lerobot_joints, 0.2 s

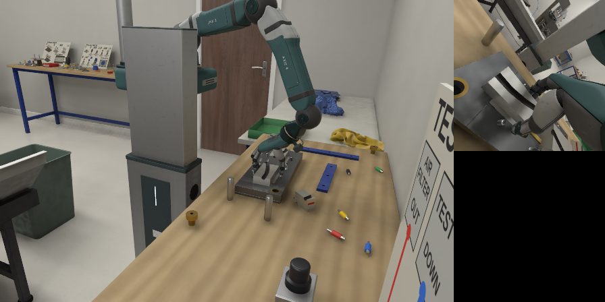R joints 104 66 86 66 160, -37 -393 50, 22 0 -98, -4 100 0, 70, tips 15 4 125, 22 89 126, 4 90 126. Torso joints 850. Base. Camera -988 -669 490, 85 39 -36, 43 -90 4
{"j1.pos": 103.5, "j2.pos": 66.3, "j3.pos": 86.5, "j4.pos": 65.7, "j5.pos": 159.7, "grip.pos": 73, "thumb_x.pos": 15.2, "thumb_y.pos": 4.3, "thumb_z.pos": 124.5, "index_x.pos": 21.7, "index_y.pos": 89.5, "index_z.pos": 125.7, "middle_x.pos": 4.2, "middle_y.pos": 89.8, "middle_z.pos": 125.7, "t1.pos": 849.7, "forward.pos": 0.0, "left.pos": 0.0, "turn_left.pos": 0.0}

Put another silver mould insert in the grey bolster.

{"j1.pos": 103.5, "j2.pos": 66.1, "j3.pos": 86.6, "j4.pos": 65.8, "j5.pos": 159.7, "grip.pos": 70, "thumb_x.pos": 15.2, "thumb_y.pos": 4.8, "thumb_z.pos": 124.0, "index_x.pos": 21.6, "index_y.pos": 88.0, "index_z.pos": 125.7, "middle_x.pos": 4.2, "middle_y.pos": 87.9, "middle_z.pos": 125.6, "t1.pos": 849.7, "forward.pos": 0.1, "left.pos": 0.0, "turn_left.pos": 0.0}
